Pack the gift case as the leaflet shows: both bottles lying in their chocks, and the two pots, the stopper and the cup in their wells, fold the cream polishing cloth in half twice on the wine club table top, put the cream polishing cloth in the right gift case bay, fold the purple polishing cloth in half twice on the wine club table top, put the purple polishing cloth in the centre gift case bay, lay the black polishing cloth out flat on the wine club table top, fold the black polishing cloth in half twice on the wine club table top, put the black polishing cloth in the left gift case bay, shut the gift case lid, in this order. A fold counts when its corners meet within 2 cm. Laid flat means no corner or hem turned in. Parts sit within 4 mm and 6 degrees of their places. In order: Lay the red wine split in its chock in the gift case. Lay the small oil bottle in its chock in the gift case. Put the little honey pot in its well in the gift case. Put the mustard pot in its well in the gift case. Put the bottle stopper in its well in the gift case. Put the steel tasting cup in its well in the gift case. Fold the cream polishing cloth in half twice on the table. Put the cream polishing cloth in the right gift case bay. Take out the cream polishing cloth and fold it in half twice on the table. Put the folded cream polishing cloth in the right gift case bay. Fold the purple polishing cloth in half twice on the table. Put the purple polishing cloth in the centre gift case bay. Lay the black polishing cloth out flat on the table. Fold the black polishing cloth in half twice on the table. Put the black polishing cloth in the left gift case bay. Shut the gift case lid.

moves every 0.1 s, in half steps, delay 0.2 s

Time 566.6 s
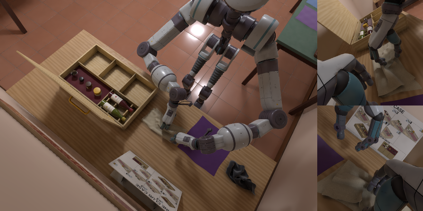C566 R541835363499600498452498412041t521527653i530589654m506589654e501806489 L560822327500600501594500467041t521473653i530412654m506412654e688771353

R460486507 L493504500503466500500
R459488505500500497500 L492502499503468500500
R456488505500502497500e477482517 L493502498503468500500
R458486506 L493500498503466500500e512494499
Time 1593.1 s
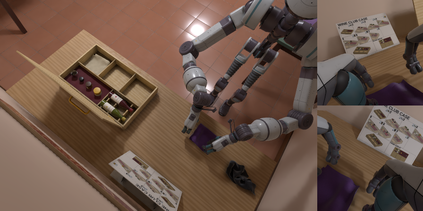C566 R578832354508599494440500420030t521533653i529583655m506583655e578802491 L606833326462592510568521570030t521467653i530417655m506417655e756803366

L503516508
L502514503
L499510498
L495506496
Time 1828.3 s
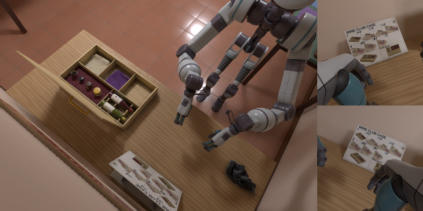C566 R562804360509597477441486421050t521523653i530593654m506593655e574813494 L599807327467594508559514579045t522474654i530409654m506409655e733805380

R510500493500496500500 L509500491499498498500
R521500488501492502500 L522500482499496498500
R532500482501488504500 L534498471499492496500
R538502478501484504500 L540498467498490494500
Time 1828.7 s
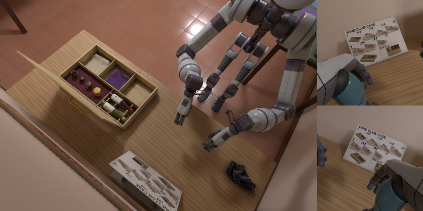C566 R562804360509597477441486420050t521523653i530593654m506593655e574813493 L600807327468594508559514580045t522474654i530409654m506409655e733805380

R540502474502482503500 L541496464498490494500
R539500475502482503500 L541498464498492494500i500501500m500501500
R540500474501484504500 L539498462498492494500
R540500474501484504500 L538498463497490492500
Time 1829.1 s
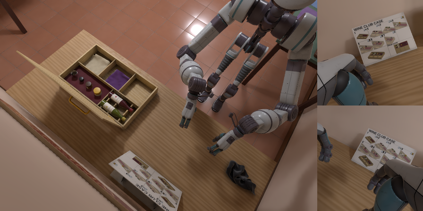C566 R570804356508597479450486414050t521523653i530593654m506593655e575812490 L607807320470595505554512583045t522474654i530409654m506409655e737803379

R541500475502484503500 L539496465497490492500
R540500477502482503500 L539496465498490494500t500499500
R539502475500482503500 L541498464498490494500
R539502475500482503500 L541500464498490494500
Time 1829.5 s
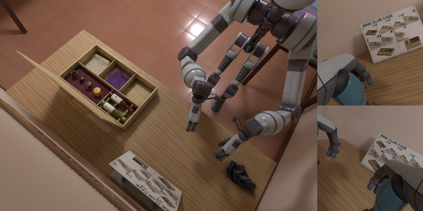C566 R578804351508598481461486409050t521523653i530593654m506593655e576810485 L615807313475597502550511586044t522475654i530410654m506410654e740801377

R541502475501484504500 L541498464498490494500e522484489
R541500475502484503500 L542498465498490494500
R541500475502484503500 L543496467498492494500
R539500475501482504500 L541500468498492494500
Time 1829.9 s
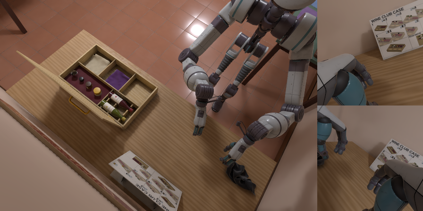C566 R586804346507598483473485405050t521523653i530593654m506593655e578809481 L624806305479598499544510589044t522474654i530410654m506410654e744799376

R539502475500482503500 L542500465497490492500
R541502475501484502500 L539500465497490492500t500499500i500501500m500501500
R541500475502484503500 L539498465498490494500
R541500475501482504500e504482475 L539498465498490494500
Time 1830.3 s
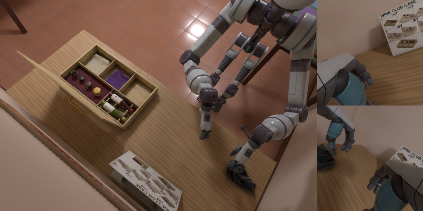C566 R594804341506599485486486402050t521523653i530593654m506593655e580807475 L633806298483598497538510592043t522474654i530410654m506410654e748796375

R541500475501482504500e491472480 L540498467498490494500
R540500477501484504500e481464479 L540498467497490492500
R537500476500484503500e488470476 L539500465497492492500
R540504477501484502500 L539500465498492494500
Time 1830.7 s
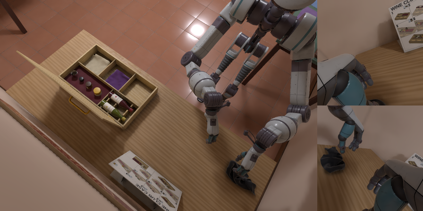C566 R603805336505599487498487401050t521523653i530593654m506593655e580803470 L641806291487599494532509594042t522473654i530411654m506411654e750794373

R541502475501482502500 L541498464497490495500
R540498474501482504500 L542500463497490495500m500501500
R540500477501484504500 L542500463498490494500
R538502478502484503500 L539498465498492494500
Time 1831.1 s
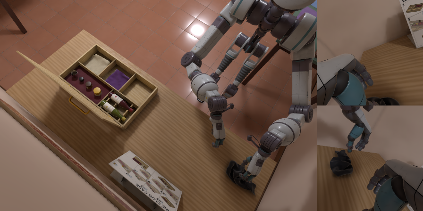C566 R611805331504599488510488401050t521523653i530593654m506593655e580798465 L650806284492599492526510596042t522473654i530411654m506411654e753792372

R529502479501488502500 L530496474498492494500
R518500484501492502500 L520498483
R510502493500496500500 L510500493
hold
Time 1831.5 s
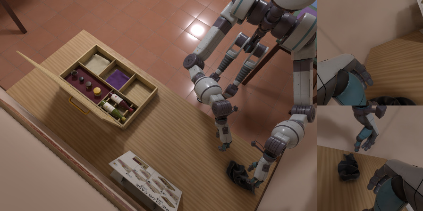C566 R619805326503599490521490403050t521523653i530593654m506593655e583795459 L658805277497599491521510597041t522473654i530411654m506412654e754790371

hold
hold
R497500502i500501500m500501500 L503504498496500501500t500501500i500499500m500498500
R493502505498502501500t500499500m500502500 L506508498492502503500e521502505
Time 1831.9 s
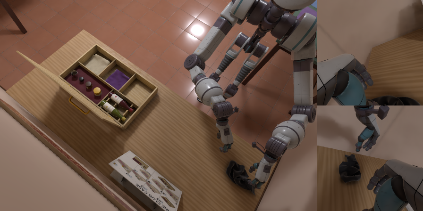C566 R620805325503599490523490403050t521523653i530593654m506593655e584795458 L659805276497599490520510597041t522473654i530411654m506412654e755790371

R490504507497502500500 L509512496489502505500t500505500i500495500m500495500
R491504509497502500500t500498500i500501500 L509510496487504506500t500501500i500499500m500499500
R487502509497504500500i500501500 L510514497487504506500t500504500i500496500m500496500
R487502509497504500500i500502500m500501500 L512516496487504506500t500501500i500499500m500499500
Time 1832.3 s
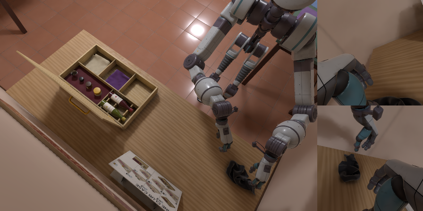C566 R619806326502599489522489403051t521522653i530594654m506594655e583796459 L660807275496599486521515597045t522474654i530410654m506409654e758790372

R486504508497504500500t500499500 L514516495486504508500t500504500i500496500m500496500
R489504508497504500500t500499500m500502500 L512516496486504508500t500501500i500499500m500499500
R489502508497504500500t500498500i500501500 L512516496485504506500t500504500i500496500m500496500
R490502510 L511516495485504506500t500501500i500499500m500499500
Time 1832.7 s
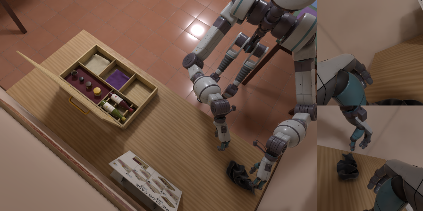C566 R616806328503599487520487403054t521521653i530595654m506595655e582798462 L662809274491597477523525594051t521477654i530406654m506406654e764793376

R487504509497504500500i500501500m500501500 L511516495487504506500t500504500i500496500m500496500
R487504509497504500500t500499500i500502500 L511516495487504506500t500501500i500499500m500499500
R489504508497504500500t500498500m500501500 L511516495486504508500t500504500i500496500m500496500
R492502506 L510520497486504508500t500501500i500499500m500499500
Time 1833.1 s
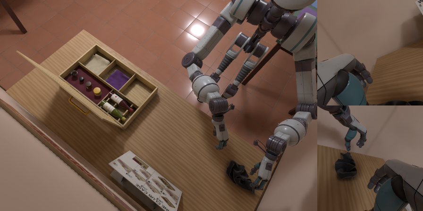C566 R614807329503599485517485403057t521520653i530596654m506597655e581799465 L664812272486594468524535591056t521480654i530404654m506403655e770796380

R493504505498502501500m500501500 L510522497489504505500t500504500i500496500m500496500
R493502505 L509522496492502503500t500507500i500494500m500494500
L508524497t500510500i500491500m500491500
L503526498t500512500i500489500m500489500
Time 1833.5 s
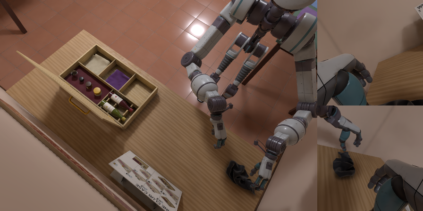C566 R612807331502599483515483403059t521518653i530598654m506598655e580801467 L666816271481590460525544586062t521483654i530401654m506400655e775799384

L503530498t500509500i500491500m500491500
L503530498
L503530498e503504505
L502526499
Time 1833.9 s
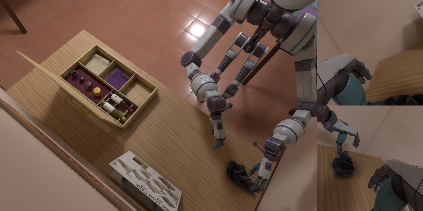C566 R611807331502599483515483403060t521518653i530598654m506598655e580801468 L667821270480589458525546586086t521495654i530389655m506389655e775802386

L502520499
L502514499
L502508499
hold
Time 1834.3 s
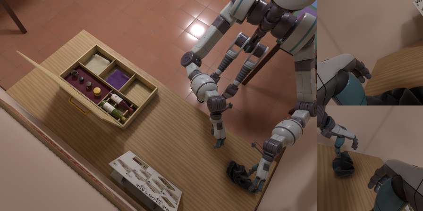C566 R611807331502599483515483403060t521518653i530598654m506598655e580801468 L668826270480589458525546586090t521497654i530387655m506387655e775803387

hold
hold
L502506499
L503518500
L504526502
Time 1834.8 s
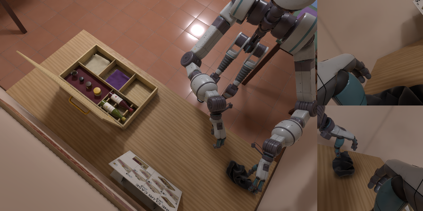C566 R611807331502599483515483403060t521518653i530598654m506598655e580801468 L668827270480589458525546586090t521497654i530387655m506387655e775803387

L501528502
L500522500
L500518500
R497500500 L502512499
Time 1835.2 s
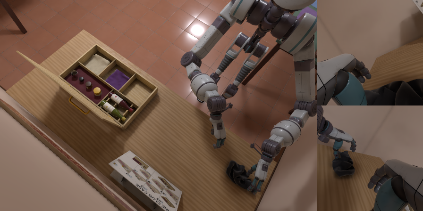C566 R611807331502599483515483403060t521518653i530598654m506598655e580801468 L668832270480589459525546586090t521497654i530387655m506387655e775805389

L502510499
L500508500
L499506498t500501499
Lt500502499
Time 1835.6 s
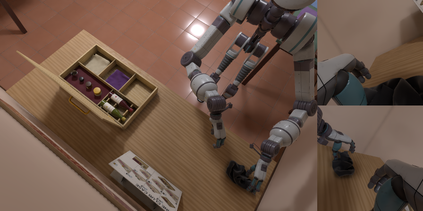C566 R611807331502598483515483403060t521518653i530598654m506598655e580801468 L668834270480589459525545586089t521496654i530387655m506387655e775805389

L500504497
Lt500502500
Lt500502500
Lt500502500
hold
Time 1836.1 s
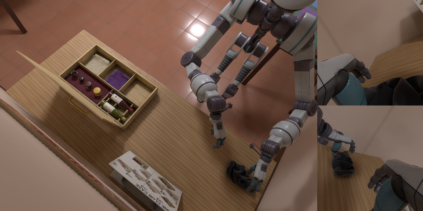C566 R611807331502599483515483403060t521518653i530598654m506598655e580801468 L668834270480589459525545586090t522497653i530387655m506387655e774805389

Lt500503500
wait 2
L501504504
L504504509
L508504519t499503500
L514504527
L516506533
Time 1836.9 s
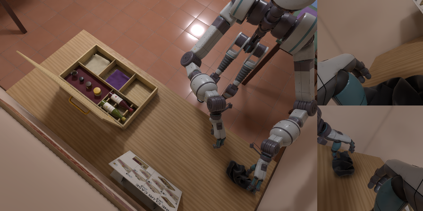C566 R611807331502599483515483403060t521518653i530598654m506598655e580801468 L669834271480589459525545586090t522497653i530387655m506387655e775806390

L516506533
L514506534
L514506534
L512506534
